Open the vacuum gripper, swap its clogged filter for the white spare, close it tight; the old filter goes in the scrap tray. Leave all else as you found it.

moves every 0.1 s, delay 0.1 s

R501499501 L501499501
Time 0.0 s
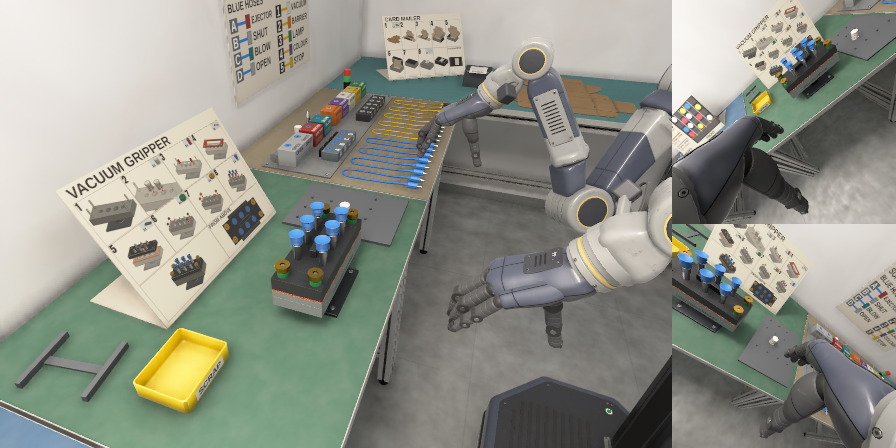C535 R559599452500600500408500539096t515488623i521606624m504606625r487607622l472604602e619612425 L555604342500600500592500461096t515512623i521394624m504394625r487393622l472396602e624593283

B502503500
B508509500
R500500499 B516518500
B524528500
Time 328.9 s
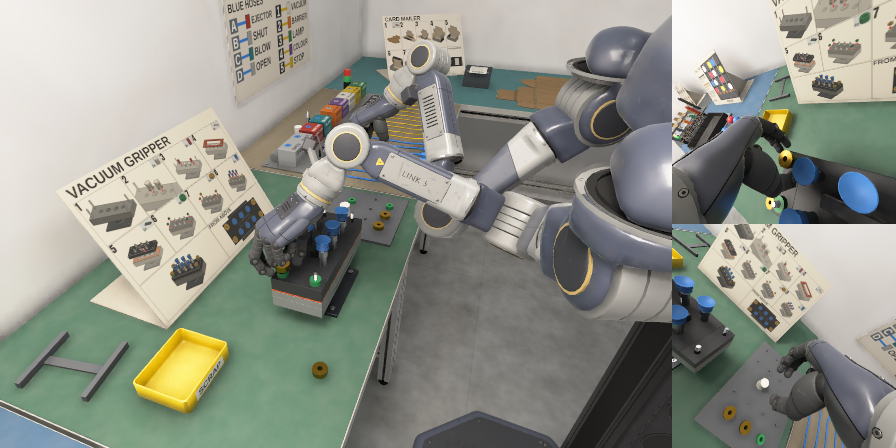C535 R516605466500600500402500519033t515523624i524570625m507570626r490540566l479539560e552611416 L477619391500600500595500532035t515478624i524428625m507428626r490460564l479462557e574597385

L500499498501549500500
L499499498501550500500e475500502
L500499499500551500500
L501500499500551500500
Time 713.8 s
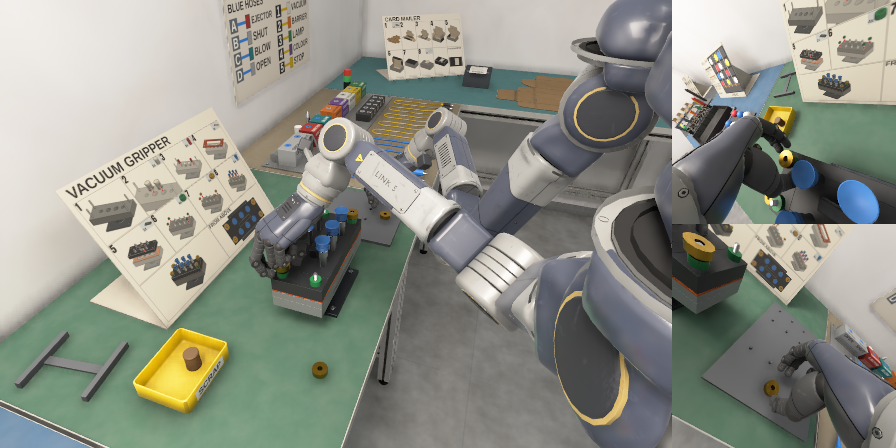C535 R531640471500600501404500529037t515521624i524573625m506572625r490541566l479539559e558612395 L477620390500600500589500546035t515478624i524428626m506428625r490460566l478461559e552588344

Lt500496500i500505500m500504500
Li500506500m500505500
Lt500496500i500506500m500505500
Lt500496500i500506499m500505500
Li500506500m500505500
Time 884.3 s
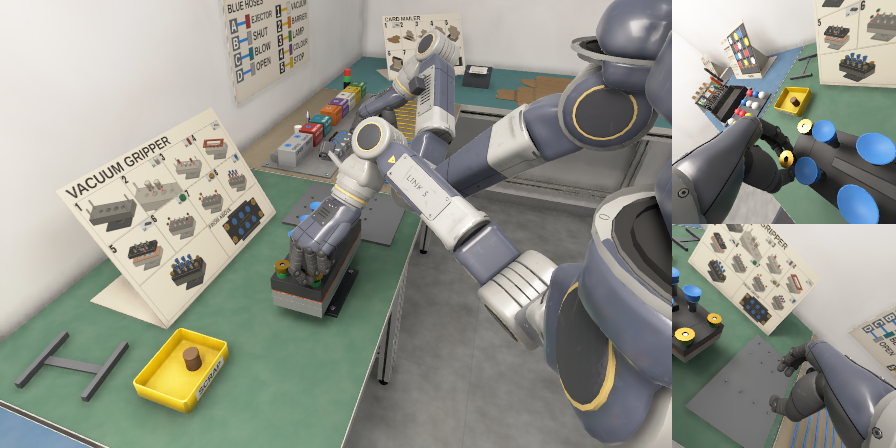C535 R522603473500600500403500522037t515521624i524573625m506573626r490541566l478539560e540594410 L492619385500600499585500553019t515471624i524438625m507437625r490460562l479460556e560593339

L501500499500551500500t502483495i498510497m499508497r500500497l500499498
L501500499500551500500t502482494i498512496m499509496l500499498
L501501499500552500500t501481494r500499498l500499498
L501501499500552500500l500499498e488513483
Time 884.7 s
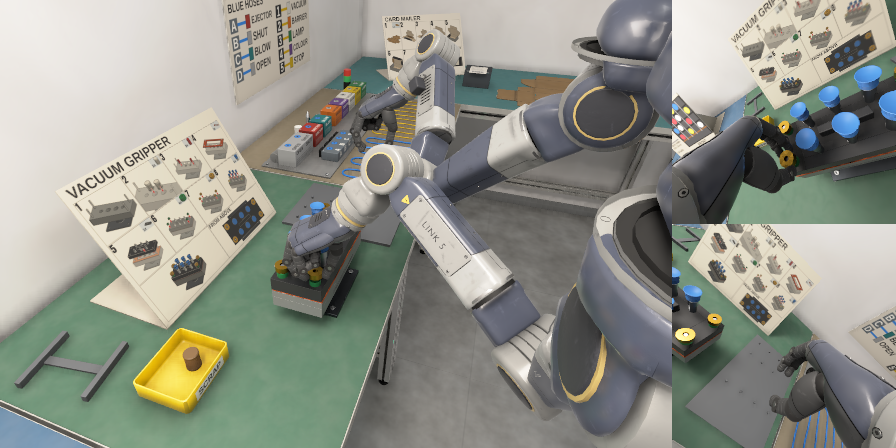C535 R522603473500600500403500522037t515521624i524573625m506573626r490541566l478539560e540594410 L492619385500600500598500479018t516470624i524437626m506437625r490460558l479459553e561605325

L502500499500547500500m500509497
L502500499500529500500r499499499
L501500499501510500500
Lt502484495i498510497m500508497r500499499
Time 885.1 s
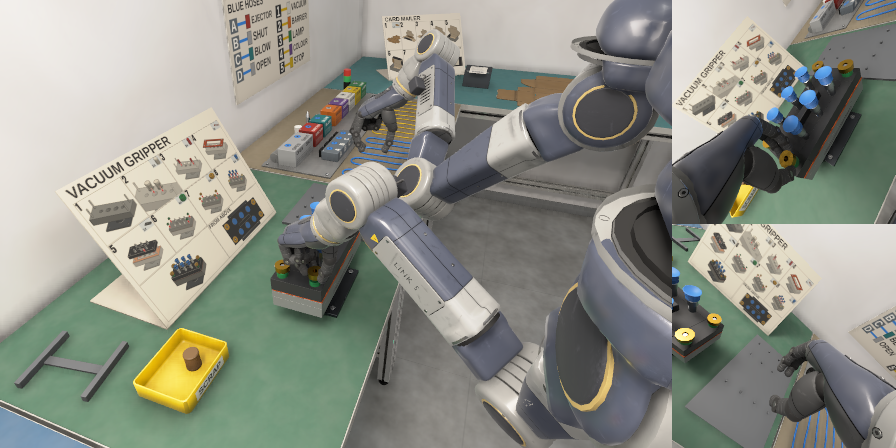C535 R522603473500600500403500522037t515521624i524573625m506573626r490541566l478539560e540594410 L492619385499600499565500424018t515470624i524438625m506437625r490459557l478458551e556609320

L502500498500500500500t502482495i498511497r500498499
Lt501489497i498507498m500505498r500499499
Lt500496499i499503499m500502499r500501500
Lt500501500i500499500m500499500
Lt500502500i500498500m500499500
L501500499t500503500i500497500m500498500
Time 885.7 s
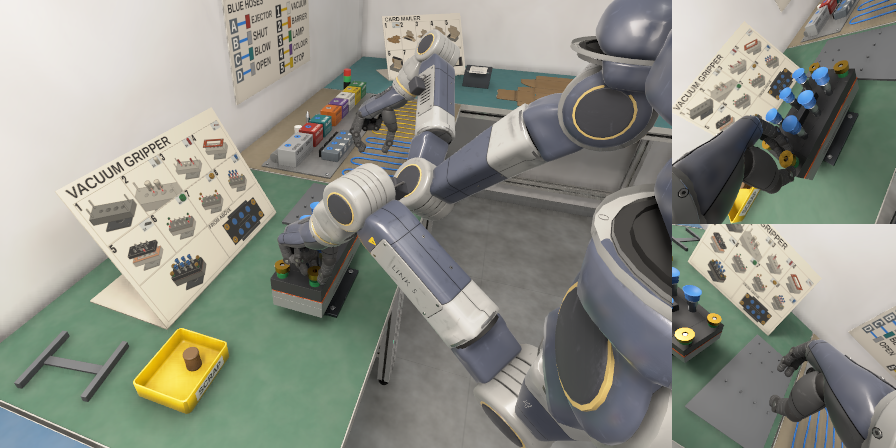C535 R522603474500600500403500522037t515521624i524573625m506573626r490541566l478539560e540594410 L492619385499600500564501423020t514471624i524436626m505436625r490459556l478458551e556609319

Lt500504500i500497500m500497500
R500499499 Lt501506500i500493500m500493500r500501502l501502502
Lm501494500r500501506l501503503
Lr500501505l500502505
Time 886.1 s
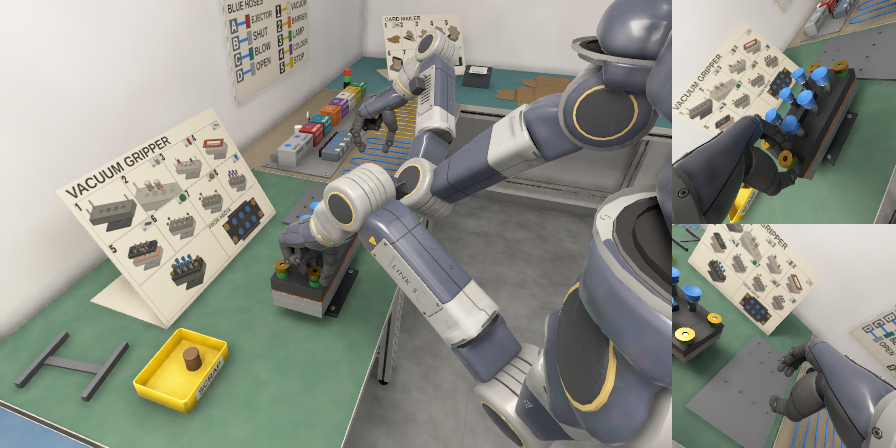C535 R522603474500600500403500522037t515521624i524573625m506573626r490541566l478539560e540594410 L492619385499600500564500423029t514476624i524431626m505431625r490459557l478459552e556609319

Lt500501500
L500500498500497500500r500500502l500500503
L501500498500478500500r500500502
L501500499500459500500r500500502l501500502
